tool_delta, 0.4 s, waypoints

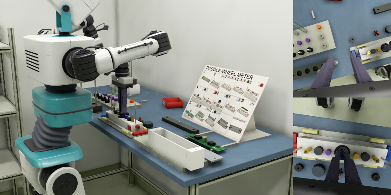R -116 468 1639, 0 100 0, -52 0 86, 12. L -221 300 1832, 30 94 13, 40 0 -92, 44. Base. Camera 550, 0 24 97, 100 1 0

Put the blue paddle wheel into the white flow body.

R500500510500500500496 L500500500
